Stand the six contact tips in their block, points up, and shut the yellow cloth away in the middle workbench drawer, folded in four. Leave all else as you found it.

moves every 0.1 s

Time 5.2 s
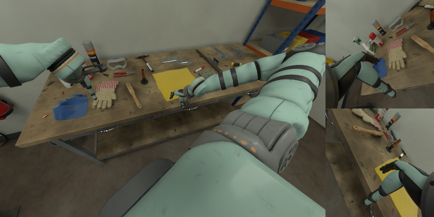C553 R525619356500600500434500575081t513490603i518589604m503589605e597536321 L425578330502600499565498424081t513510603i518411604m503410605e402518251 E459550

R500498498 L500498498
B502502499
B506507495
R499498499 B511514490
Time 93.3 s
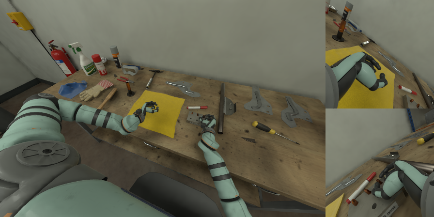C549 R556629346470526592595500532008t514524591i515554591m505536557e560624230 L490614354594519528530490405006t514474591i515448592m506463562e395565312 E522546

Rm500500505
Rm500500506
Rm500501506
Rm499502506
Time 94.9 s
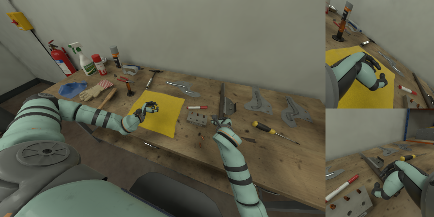C549 R566617330479566572596502527010t514524591i515555591m505537563e570622230 L490614354594519528530490405006t514474591i515448592m506463562e395565312 E522546

R515492477485501496500e507497505
R515493477484502496500e505497505
R515495477484502496500e503497506
R515496478485502496500e502498506
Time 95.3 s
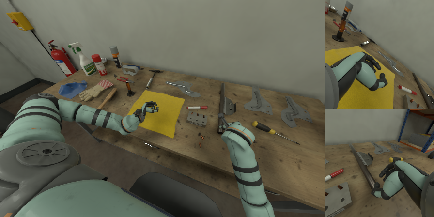C549 R572614320484582555597502525010t514524591i515555591m505536562e573621231 L490614354594519528530490405006t514474591i515448592m506463562e395565312 E522546

R514500479485502496500e500499506
R514504481485502496500e494500505
R514507483485502496500e490501505
R513509484484502496500e489501505
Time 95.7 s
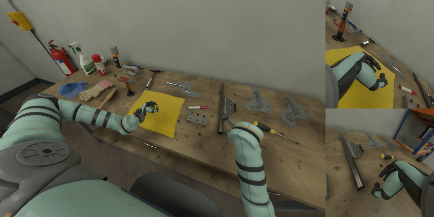C549 R578616311490593536598502522010t514524591i515555591m505536562e571621233 L490614354594519528530490405006t514474591i515448592m506463562e395565312 E522546

R513510484484502496500
R513510484485502496500
R513511484485502496500
R513510483486502496500
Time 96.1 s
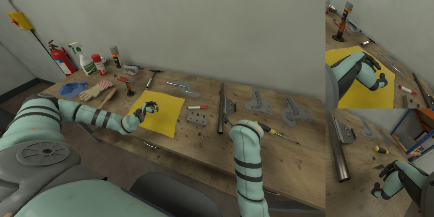C549 R584621305497599513598501519010t514524591i515555591m505536562e567622234 L490614354594519528530490405006t514474591i515448592m506463562e395565312 E522546

R511507486489501497500
R507504490492501498500
R504501494
hold
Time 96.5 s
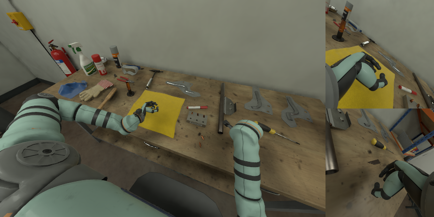C549 R587624300500600501598500518010t514524591i515555591m505536562e565622234 L490614354594519528530490405006t514474591i515448592m506463562e395565312 E522546

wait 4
R501499499
hold
hold
hold
B500508500
B500522500
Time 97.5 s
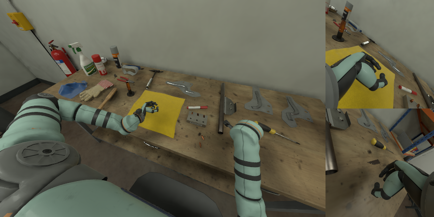C549 R587624301499600501598500518010t514524591i515555591m505536562e563622234 L489614354594520528530490405006t514474591i515448592m506463562e393565312 E522546

B500536500
B500547499
B500554499
B500556500
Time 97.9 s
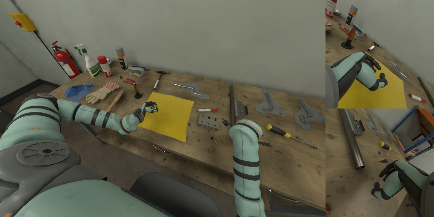C549 R587623301500600501598500518010t514524591i515555591m505536562e564622234 L489614354594519528530490405006t514474591i515448592m506463562e394565311 E522546

B500553500
R504500498 B500545500
B500534500
B500519500
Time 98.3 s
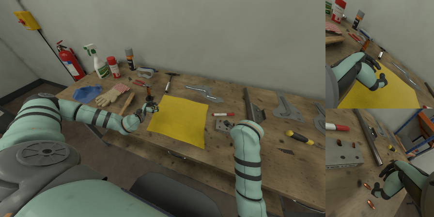C549 R589623300500600500598500518010t514524591i515555591m505536562e567622233 L491614353594519528530490405006t514474591i515448592m506463562e397565311 E522546

hold
hold
hold
hold
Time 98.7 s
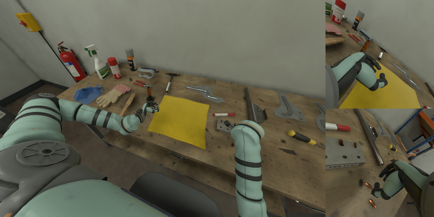C549 R587624301500600501598500518010t514524591i515555591m505536562e564622234 L490614354594519528530490405006t514474591i515448592m506463562e394565312 E522546

hold
hold
hold
hold
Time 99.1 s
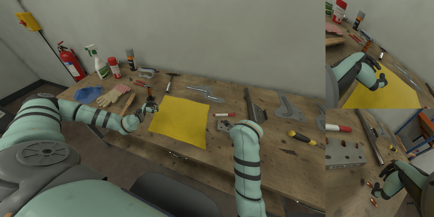C549 R587623301500600501598500518010t514524591i515555591m505536562e565622234 L490614354594519528530490405006t514474591i515448592m506463562e396565311 E522546

hold
R501502498
R499506499
R499509498
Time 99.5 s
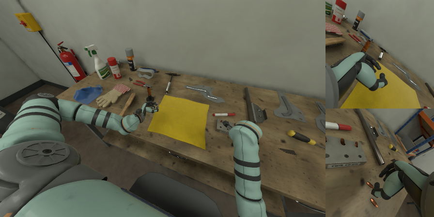C549 R587625301500600500598500517010t514524591i515555591m505536562e565622233 L490614354594519528530490405006t514474591i515448592m506463562e395565312 E522546

R499511498
R500512498
R501512498
R500512499
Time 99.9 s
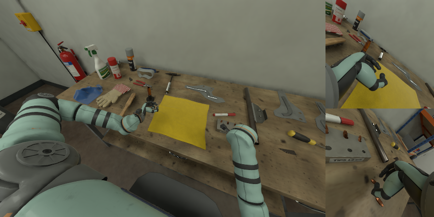C549 R587631300500600500598500518010t514524591i515555591m505536562e568623230 L490614354594519528530490405006t514474591i515448592m506463562e395565312 E522546

R500511499
R500508499
R500505499e507499498
hold
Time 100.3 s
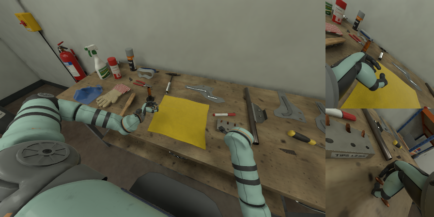C549 R587635300500600501598500518009t514524590i515555591m505536562e570623228 L490614354594519528530490405006t514474591i515448592m506463562e395565312 E522546

R501501499
Rt500499500
Ri499500501
Rt501502500i500498501
Rt500504500i500496501
R500501499
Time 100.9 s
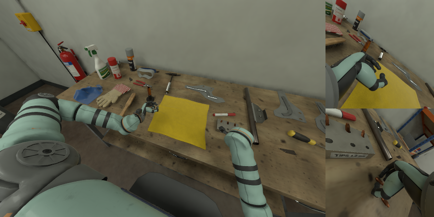C549 R587635300500600501598500517008t515525590i515554591m505536562e571622228 L490614354594519528530490405006t514474591i515448592m506463562e395565312 E522546

Ri500496501
Rt500502501i500496501
Ri500496501
Rt500502501i500496501
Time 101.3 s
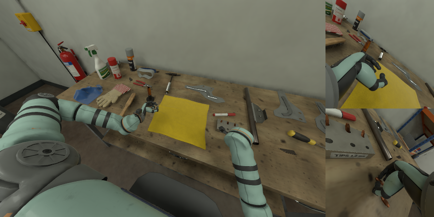C549 R587635301500600501598500517002t514528590i515549591m505536562e571622228 L490614354594519528530490405006t514474591i515448592m506463562e395565312 E522546

Rt500503500i500496501
Rt500503500i500496501
Rt500500499i500499500
Rt501502499i501498499m500500499
Rt501503498i501498498m500500497
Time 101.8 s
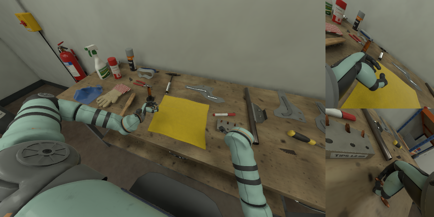C549 R587635301500600501598500517000t514529590i516547591m505536562e571622228 L490614354594519528530490405006t514474591i515448592m506463562e395565312 E522546

R500499499i501497499
R500497499i500497499m500500497
R500495499m500500497
R501493499t500503499
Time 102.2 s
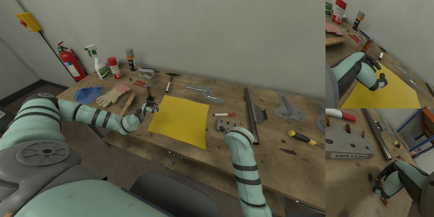C549 R587634300500600501598500518000t515530590i516546591m505536558e570622228 L490614354594519528530490405006t514474591i515448592m506463562e395565311 E522546

R501490499m500500497
R500488498
R500486498503499501500
R500484498508498502500i500497499m500501499
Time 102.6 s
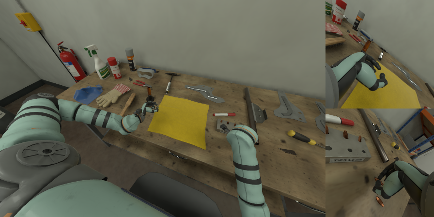C549 R587630300499600503598500518000t515530590i516546591m505536555e568623229 L490614354594519528530490405006t514474591i515448592m506463562e395565311 E522546

R500481499512498503500
R501480501514498505500e512499492
R500484505515498505500e518498490
R499490509516498505500
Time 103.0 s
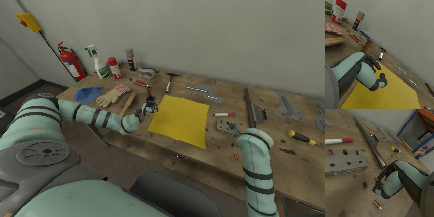C549 R587622302493597523598502522000t515530590i516546591m505537555e573622226 L490614354594519528530490405006t514474591i515448592m506463562e395565312 E522546

R498495512516497505500
R498497513516497505500
R498497513516497505500
R498497513516497505500
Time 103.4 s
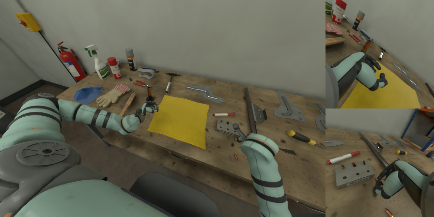C549 R586621308485588545596503526000t515530590i516546591m505537554e582621220 L490614354594519528530490405006t514474591i515448592m506463562e395565312 E522546

R499497512516498505500i501496498
R499498512517498505500e517494486
R499498513517497505500e515494487
R498498514516497505500e509496490
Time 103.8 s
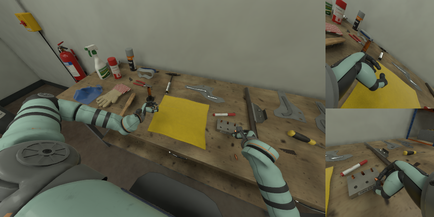C549 R585620314477573564595503531000t515530590i516545591m505537555e588618214 L490614354594519528530490405006t514474591i515448592m506463562e395565312 E522546

R498499514516497505500
R498499514517497505500
R498501513517498505500
R499504512516498505500
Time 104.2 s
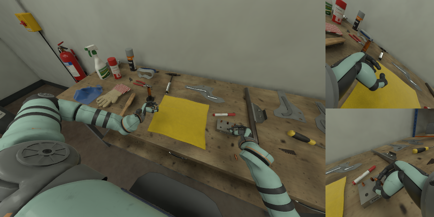C549 R584621321469553579594502535000t515530590i516545591m505537555e589618211 L490614354594519528530490405006t514474591i515448592m506463562e395565312 E522546

R499508509516497505500
R499512506516497505500
R499512504513498504500
R498509502509499503500
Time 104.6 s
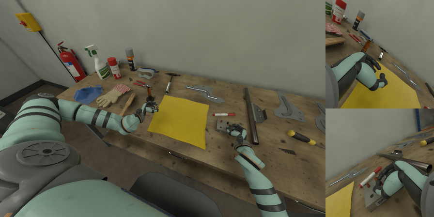C549 R583625325463533587592501539000t515530590i516545591m505537555e584620208 L490614354594519528530490405006t514474591i515448592m506463562e395565312 E522546

R499505499
R500501499
hold
hold
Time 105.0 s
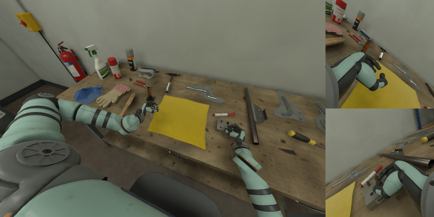C549 R583627325462529588592500540000t515530590i516545591m505537555e582621208 L490614354594519528530490405006t514474591i515448592m506463562e395565312 E522546

Rt501504499
hold
hold
hold
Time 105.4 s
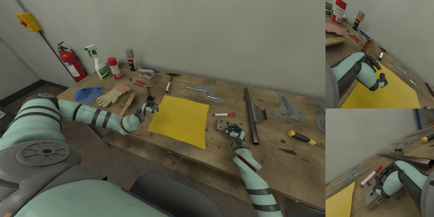C549 R583627325462529588592500540000t515530590i516545591m505537555e582621208 L490614354594519528530490405006t514474591i515448592m506463562e395565312 E522546

R499498499
hold
hold
hold
R501500499
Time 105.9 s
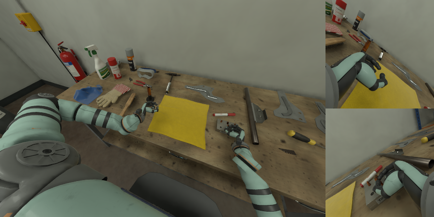C549 R583627325462529588592500540000t515530590i516545591m505537555e582621208 L490614354594519528530490405006t514474591i515448592m506463562e395565312 E522546

R501501500
hold
R500501499
R500501498
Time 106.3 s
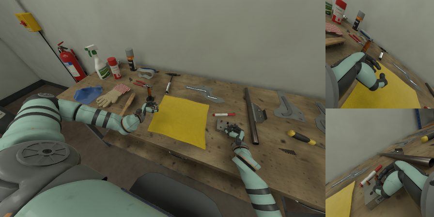C549 R583628326462529588592500540000t515530590i516545591m505537555e582621208 L490614354594519528530490405006t514474591i515448592m506463562e395565312 E522546

R500501498
R501500497
hold
R501499497
